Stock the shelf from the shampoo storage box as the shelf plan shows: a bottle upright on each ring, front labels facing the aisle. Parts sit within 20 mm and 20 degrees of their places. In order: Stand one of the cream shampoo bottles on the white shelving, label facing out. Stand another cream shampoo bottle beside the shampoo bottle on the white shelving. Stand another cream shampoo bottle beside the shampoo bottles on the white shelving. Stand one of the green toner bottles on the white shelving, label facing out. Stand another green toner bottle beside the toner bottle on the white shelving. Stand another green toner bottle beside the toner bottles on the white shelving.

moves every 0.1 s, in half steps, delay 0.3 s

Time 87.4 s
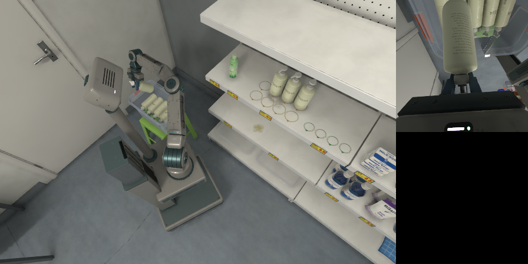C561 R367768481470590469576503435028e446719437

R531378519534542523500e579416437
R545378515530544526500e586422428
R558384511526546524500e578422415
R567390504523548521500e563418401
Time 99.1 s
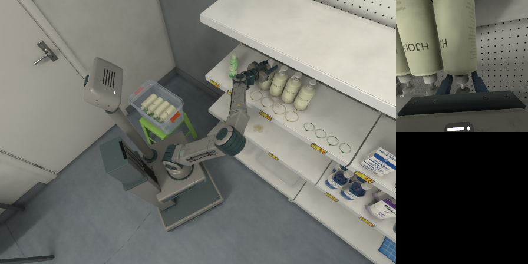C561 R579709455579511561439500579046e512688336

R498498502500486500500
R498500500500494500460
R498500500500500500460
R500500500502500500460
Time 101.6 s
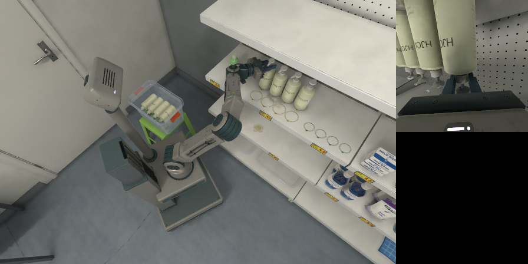C561 R580707454595511530469500595028e509684351

R500502498
R500504498500500500518
hold
hold
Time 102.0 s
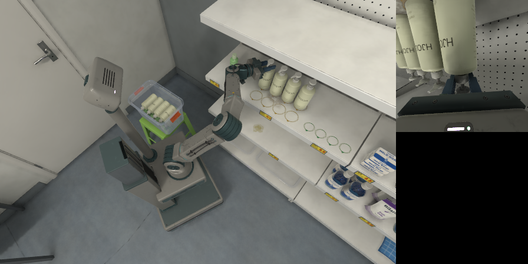C561 R580708454595511530470499595028e509684351

hold
R500500500498498500500
R500500502500488500500
R501498506500474500500
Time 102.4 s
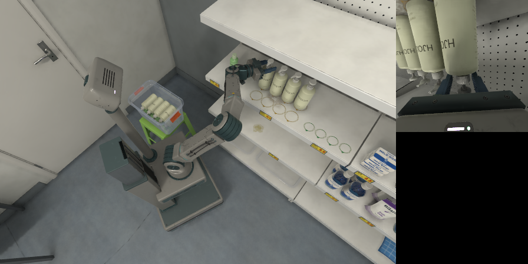C561 R580709453595511530470499595046e510684351

R501498506500460500500
R497498509500452500500
R493500507500448500500
R493498507500450498500
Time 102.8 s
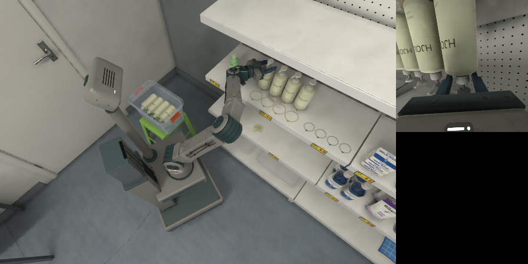C561 R580709454592511538462499593046e510684347

R494498503500458498500
R496498503500470500500
R496498503500482500500
R498500502502494500460
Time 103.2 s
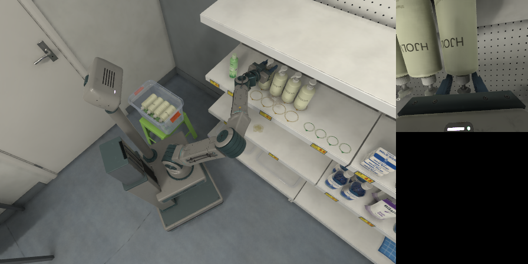C561 R579709455574511566434500575046e512688333

R500500500502498500460
R500502500500500500472
hold
R500500500500502500500
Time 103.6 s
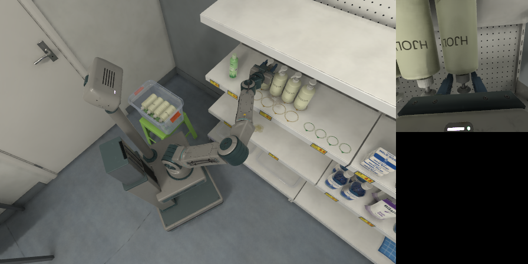C561 R579708456564510576424500565028e515692328

R504496499500512502500
R506492497500526502500
R505492495500540500500
R505492493500548498500
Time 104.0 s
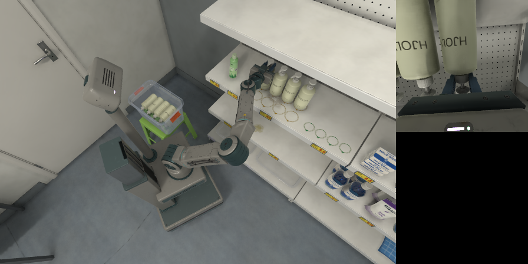C561 R579708456564510576424501565028e515692328

R505494493500550498500
R503494493500550500500
R503494491502542500500
R499496494502532500500
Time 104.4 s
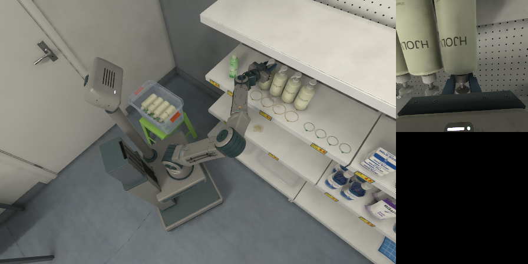C561 R580708455581511558441500581028e511686337

R501494494
R498494498500506498500
R500494498
hold
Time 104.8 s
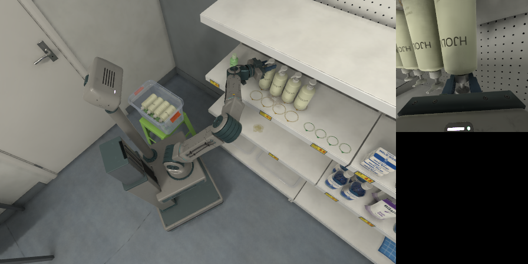C561 R580708454594511533467500594028e509683350

hold
hold
R498502498
R498508498
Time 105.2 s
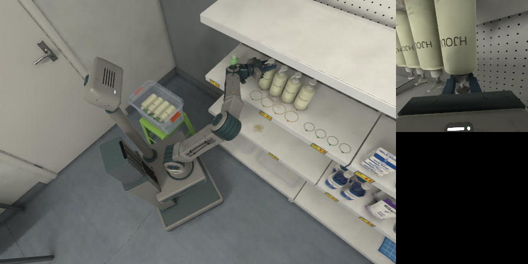C561 R580708453595510530470500595028e509683351

R498508498498500500500
R498504500498500500514
R500504500500500502513
R500502498500500502500
hold
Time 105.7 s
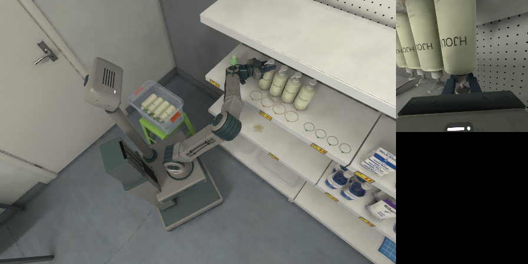C561 R580708453595510530470501595028e509683351

R494500499
R474498492
R447494482
R421490472
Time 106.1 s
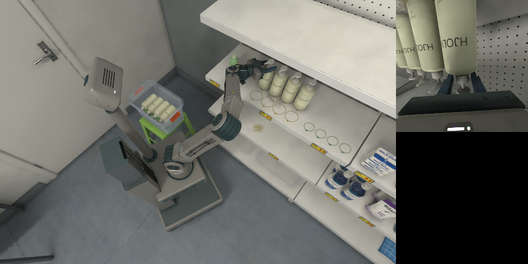C561 R580709453595511530470500595041e509683351

R408490468500498500500
R399494461500484500500e442460438
R392498458496468501500e443470408
R391504462484460499500
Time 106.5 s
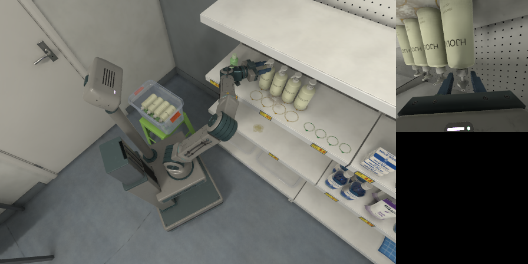C561 R570708450595511530469500595041e503678348

R391508479470460492500
R402510497459466486500
R414510507453472483500
R416512517451474481500
